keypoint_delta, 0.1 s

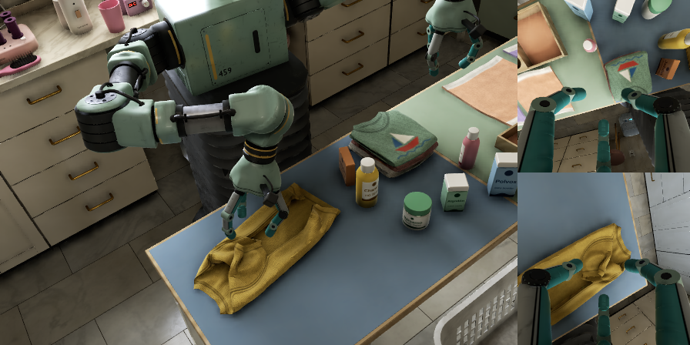R -115 753 628, -26 93 -27, -95 -19 27, 70, tips 0 -43 147, 37 22 147, -37 22 147. L 320 636 937, 0 100 0, -70 0 -72, 60, tips 0 38 147, 33 -19 147, -33 -19 147. Base. Camera 1704, -9 70 71, 99 12 0

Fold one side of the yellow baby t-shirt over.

R479504482514503509504507511t500499500i501501500m499501500 L500500500497500497503500503t500500500i500499500m500500500
